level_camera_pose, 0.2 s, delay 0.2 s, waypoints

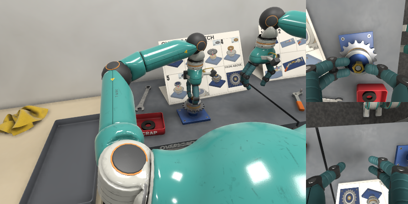R 374 371 666, 0 100 0, -99 0 -16, 48, tips 0 -33 145, 12 32 147, -12 32 147. L 137 436 671, 0 100 0, 0 0 -100, 26, tips 0 23 129, 12 -21 130, -12 -20 130. Base. Camera 515, -4 54 84, 100 7 0
R594593417500600500401500484048t500500500i500500500m500500500 L534609418500600500500500400026t500500500i500500500m500500500 B500500500

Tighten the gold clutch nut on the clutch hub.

R593593417500600500401500484049 L535609417500600500577500436031t500502501i500498500m500498500 B500499500
